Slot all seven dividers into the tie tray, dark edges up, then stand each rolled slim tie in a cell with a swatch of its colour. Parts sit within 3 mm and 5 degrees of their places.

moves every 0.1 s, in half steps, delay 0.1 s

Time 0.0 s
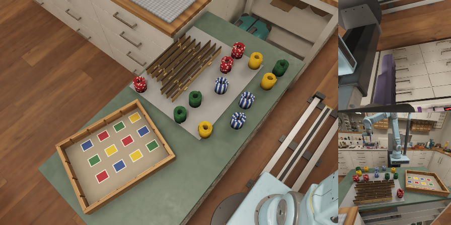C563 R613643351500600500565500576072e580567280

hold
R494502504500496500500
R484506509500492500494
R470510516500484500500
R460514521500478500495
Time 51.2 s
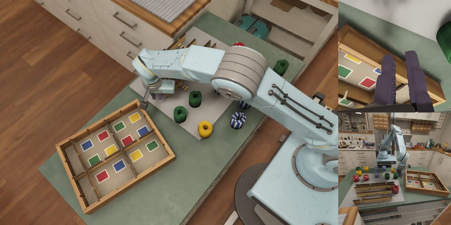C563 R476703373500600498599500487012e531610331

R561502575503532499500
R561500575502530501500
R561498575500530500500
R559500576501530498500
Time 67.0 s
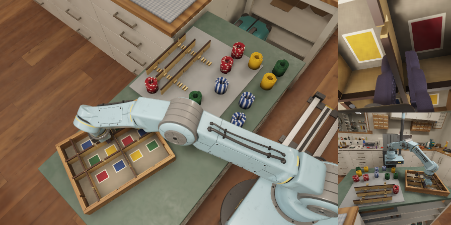C563 R424718331500600500446500584012e498636313

R505434504
R516438521500498500500
R529454541501496498500
R545476562499494497500
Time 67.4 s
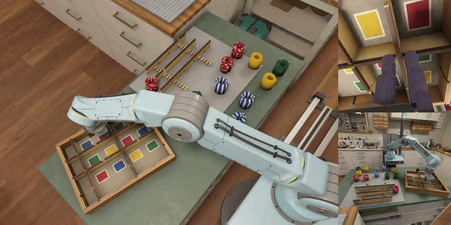C563 R427705334500600500445499584012e503627315

R555492575498494499500
R558498582499494502500
R558500582500492500500
R555500579500492500500
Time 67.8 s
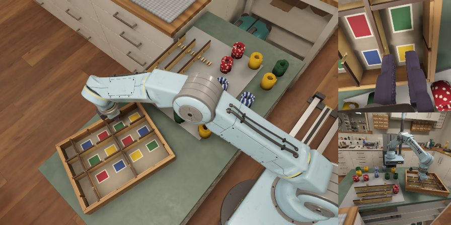C563 R439703351500600500441500581012e511621325

R555502579500494500500
R556498582500494500500
R555498581500494500500
R555500579500494500500
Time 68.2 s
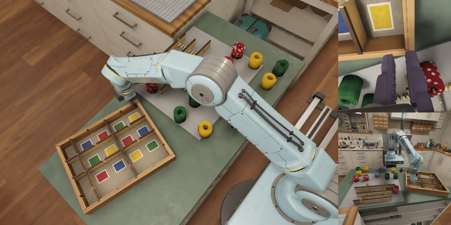C563 R451703369500600500437500578012e519620335

R558500582500492500500
R558500582500492500500
R557500580500494500500
R556500577500494500500
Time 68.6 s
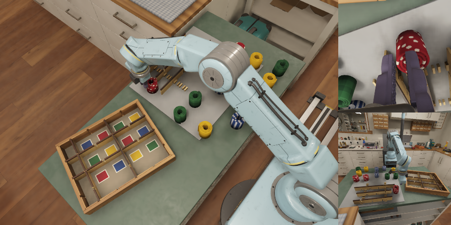C563 R464703387500600500433500574012e527621344

R556502577500492500500
R556502577501492498500
R557500580501494498500
R558498582502494501500
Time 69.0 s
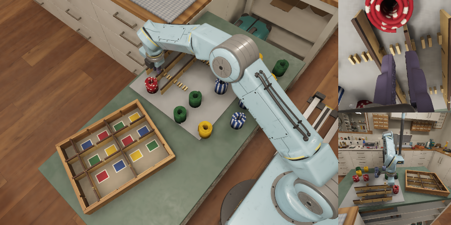C563 R476703404500600500429500570012e534626352

R558500582500494500500
R555500579500494500500
R552506576500494500500
R541520554500496500500
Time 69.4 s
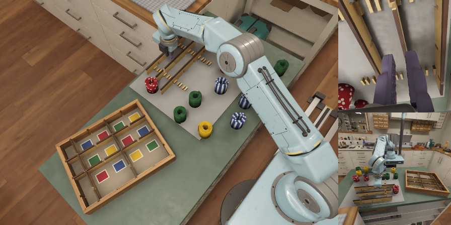C563 R489703422500600500425500567012e539635361

R521534529500498500500
R505538510
R500534504
R500530500
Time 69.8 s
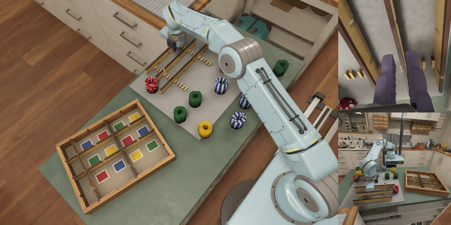C563 R493710428500600500424500565012e540642363

R500526500
R500526500
R500528500
R500526500
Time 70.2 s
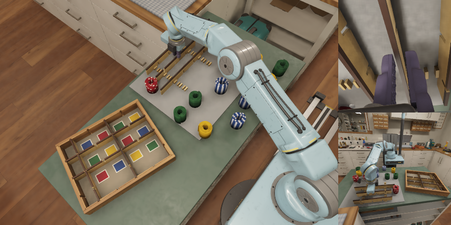C563 R493716428500600500424500566012e540645364

R499522502
R497516501
R497512501
hold
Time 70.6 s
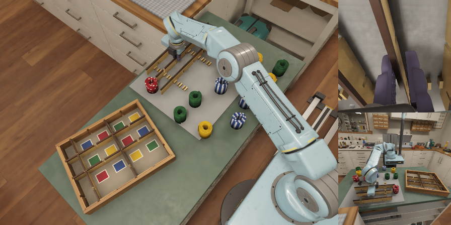C563 R493720428500600500425500566012e539648364

hold
R500500500500498500488
hold
hold
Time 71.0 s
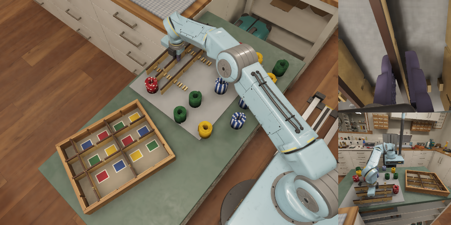C563 R493721428500600500424500565005e539648364

hold
hold
hold
hold
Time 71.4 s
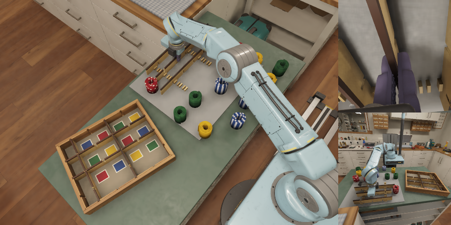C563 R493721428500600500424500565004e539648364

hold
R500484500
R500466500
R500444500
R499432497
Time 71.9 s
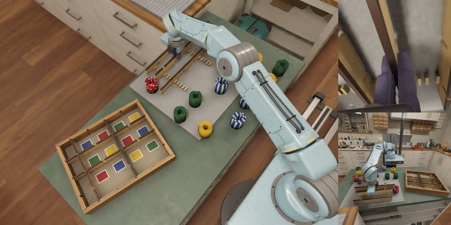C563 R493714428500600500424500565004e539644364

R494428489500498500500
R486438475500494500500
R474456456500486500500
R462476438500478500500
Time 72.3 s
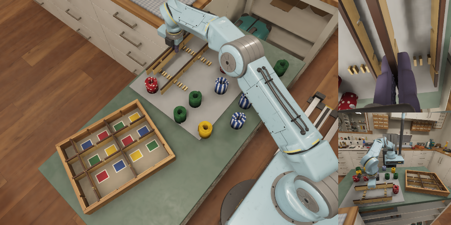C563 R490701423500600500421500561004e539633360

R453490426500474500500
R451496421500474500500
R451498421500474500500
R451498421500474500500
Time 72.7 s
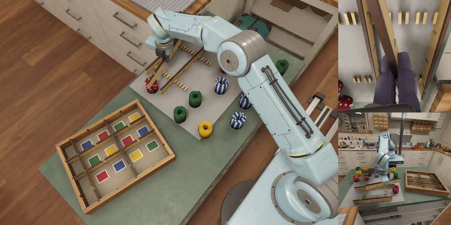C563 R479699406500600500410500544004e536623352

R450500419500474500500
R450502419500474500500
R451502421500472500500
R451502421500472500500
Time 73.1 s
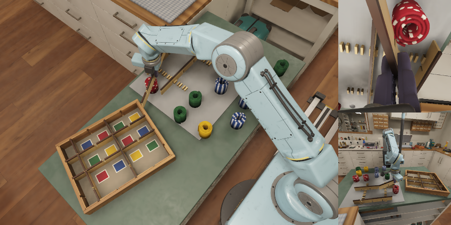C563 R468700388500600501403500524004e531618345

R451500421500474500500
R451498421502474501500
R451498421502472501500
R452500419500474500500
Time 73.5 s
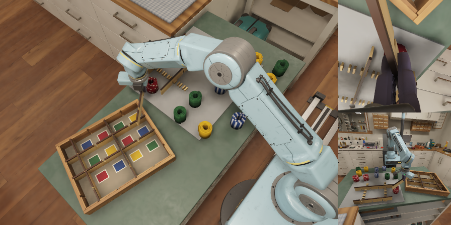C563 R457699370500600502400499503004e525615338

R450500419500474500500
R450500419500474500500
R449500420500474500500
R451500421500472500500
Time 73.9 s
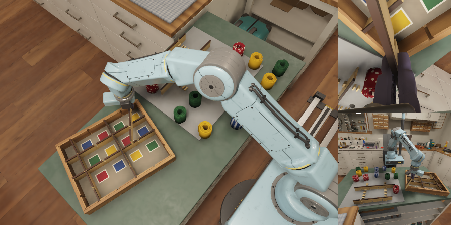C563 R446699352499600502401500483004e518616330

R451500421500472500500
R453500422500474500500
R451500421500474500500
R449502420502474501500
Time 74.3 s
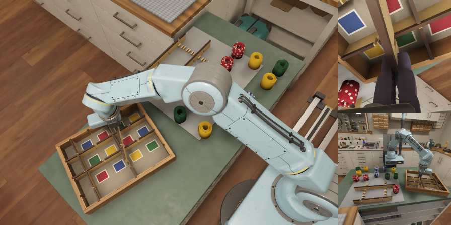C563 R435699335499600502407500463004e511618322

R449504420502474501500
R452504424500474500500
R461516440500482500500
R469528458500492500500
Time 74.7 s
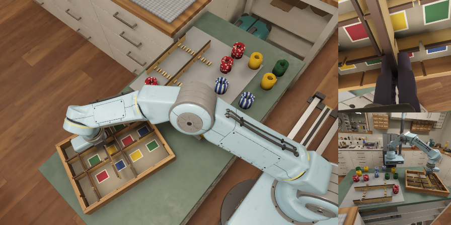C563 R425701319499600502415500447004e503624313

R478530474500496500500
R487524484
R494514493
hold
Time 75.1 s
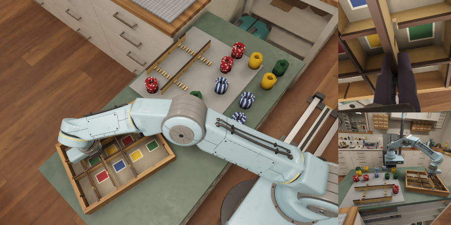C563 R422707315499600502416500446004e500630310

R500500500
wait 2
R501504498
R500510496
R500512496
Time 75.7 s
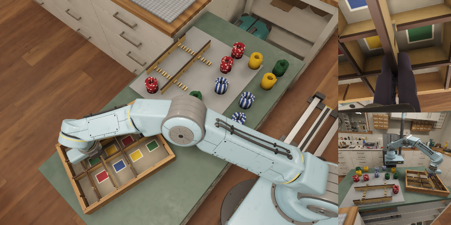C563 R422708314499600502416500446004e499630310

R500508500
R500506500
R501504498
hold
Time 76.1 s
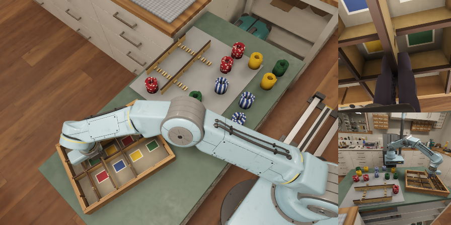C563 R422709314499600502416500446004e499631310

R503500499
R501504498498500499500
R501506498
R501506498498500499500
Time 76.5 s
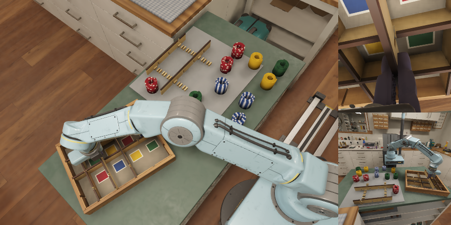C563 R422710314499600501416500446004e499631310

R501506498498500499500
R501508498498500499500
R501508498498500499500
hold
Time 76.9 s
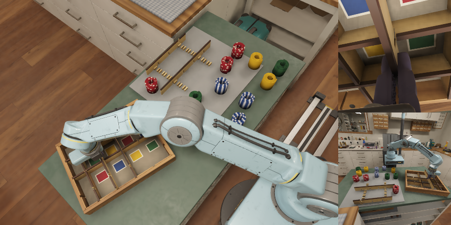C563 R422711314500600500416500446004e499632311

hold
R501502498
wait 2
R501506498
R500512500
R500514500
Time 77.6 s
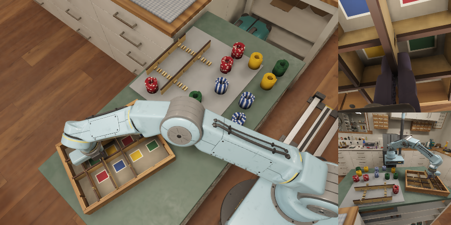C563 R422712314500600500416500446004e499633311

R500514500
R499512497
R499512497
R500512500
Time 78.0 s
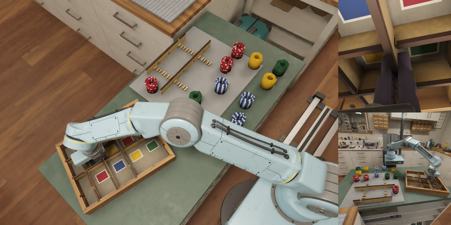C563 R422715314500600500416500446004e498635311

R500516500
R500516500
R500514500
R500512500e499512508
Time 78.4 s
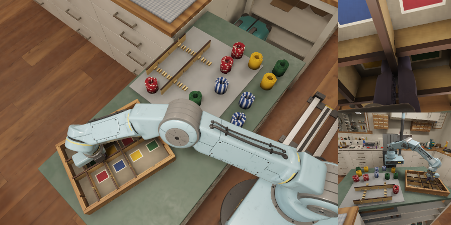C563 R422719314500600500416500446004e497637311

R500510500
R500506500
R500504500
hold
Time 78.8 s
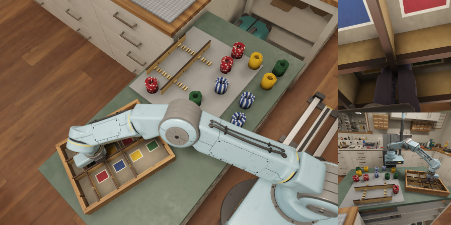C563 R422720314500600500416500446004e497638312

hold
R500504500500500500514
R500504500500500500508
hold
hold
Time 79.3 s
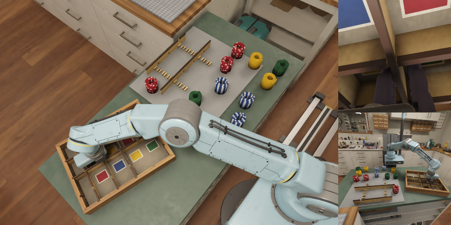C563 R422721314500600500416500446014e497638312

hold
hold
R502484501
R502464501
R502446501
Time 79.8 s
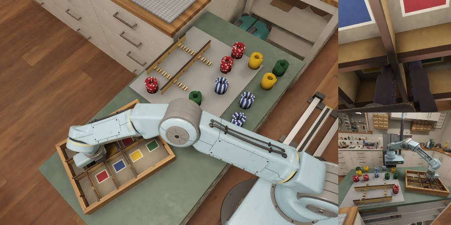C563 R422717314500600500416499446014e498636312

R502442501
R500448500
R500462500
R500480500
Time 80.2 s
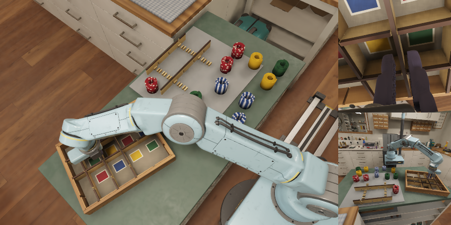C563 R422706314500600500416499446014e500630312

hold
hold
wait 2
B500496500
B500486500
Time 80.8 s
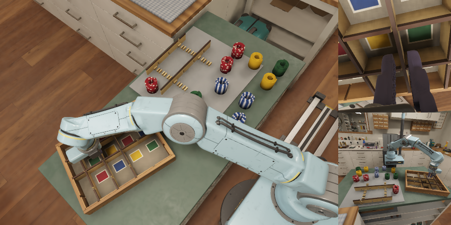C563 R422705314500600500416500446014e501630312

B500473500
B500460500
B500450500
B500444500
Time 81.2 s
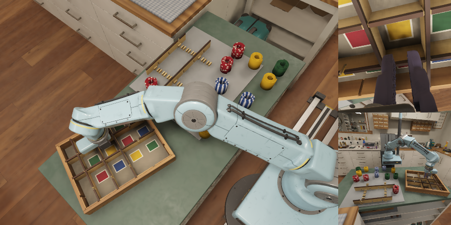C563 R433705327500600500416500446014e511630324

B500443500
B500445500
B500452500
B500461500
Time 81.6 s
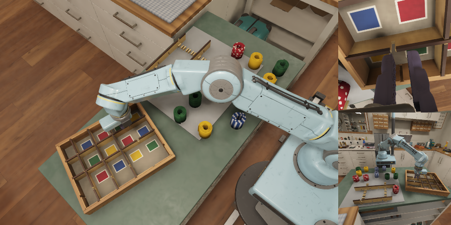C563 R449705345500600499416499446014e527630342

B500473500
B500488500
hold
hold
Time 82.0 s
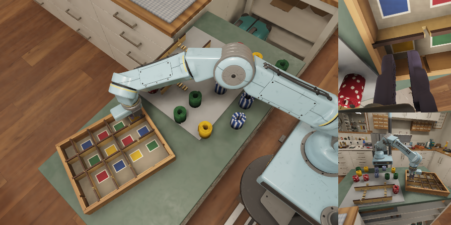C563 R454705350500600499416499446014e532630348

hold
hold
hold
R504500512500506500500
R509500527500514500500
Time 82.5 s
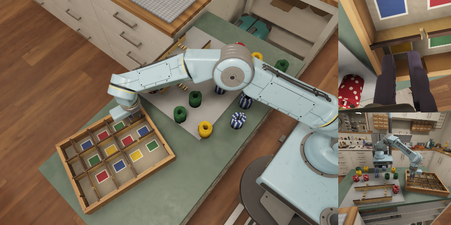C563 R453705350500600500416500446014e532630348

R515500544499520502500
R519500557499526502500
R521498568501532503500
R523498573501534503500
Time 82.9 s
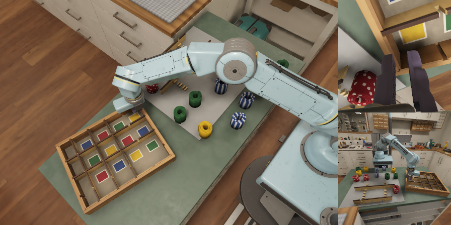C563 R457705361499600500408499462014e535628354

R525500574499536502500
R524500578499536502500
R523498575501536503500
R524498576502536501500
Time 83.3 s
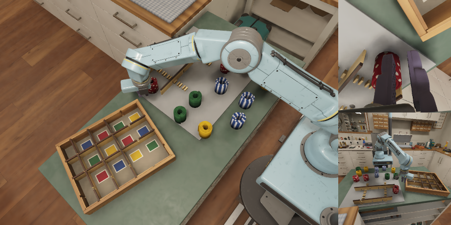C563 R462705378497600500401497488014e540627361

R524500576499534502500
R524500576499536502500
R524498576501536503500
R523498573501534503500
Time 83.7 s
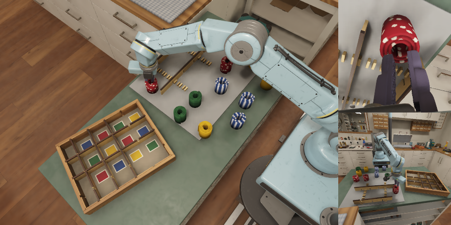C563 R468705395496600501401496516014e543628368

R524500578501536503500
R524500578499536502500
R523498575499536502500
R523500573502534501500
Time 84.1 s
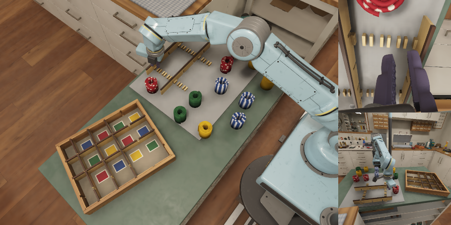C563 R473704412495600503410494542014e546633374

R527502575502534501500
R524506571499532502500
R521518562499522502500
R517530545502510501500
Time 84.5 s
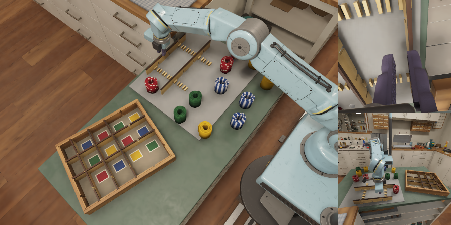C563 R478705428494600504423493563014e547641380

R514532531
R511524521500500500500
R505514510
hold
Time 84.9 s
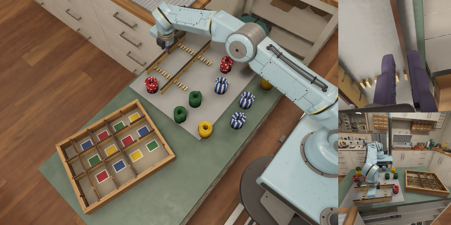C563 R481711434494600505425493565014e547646382

hold
R500500500
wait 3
R498500499
hold
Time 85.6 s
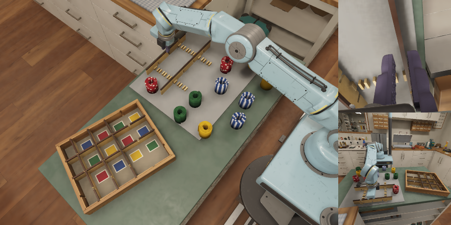C563 R481711434494600505424493565014e547647382

hold
hold
R497510501
R497520501
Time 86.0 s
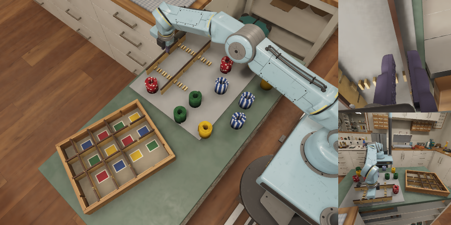C563 R481712434494600505424493565014e547648382

R497528501
R499528502
R497528503
R497522503
